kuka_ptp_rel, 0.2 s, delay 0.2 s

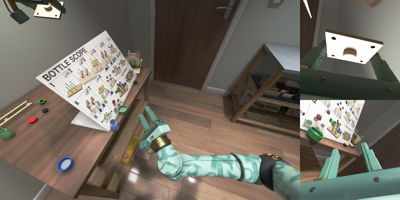R joints 54 26 -91 116 -39 -73 54, 489 41 834, 86 49 11, 16 -48 86, 44. L joints 146 54 -115 82 96 -63 51, 720 400 1140, 83 9 -55, -5 100 8, 85. Torso joints 190. Base. Head 3 48. Camera 214 4 1220, 67 3 -74, 5 -100 0

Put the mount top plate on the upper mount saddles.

R: PTP_REL {A1 9.02, A2 -1.24, A3 1.79, A4 0.36, A5 27.16, A6 -0.45, A7 -5.35}
R: GRIP(48.3)
L: PTP_REL {A1 0.04, A2 0.07, A3 -0.01, A4 0.09, A5 -0.02, A6 -0.02, A7 0.03}
L: GRIP(75.0)
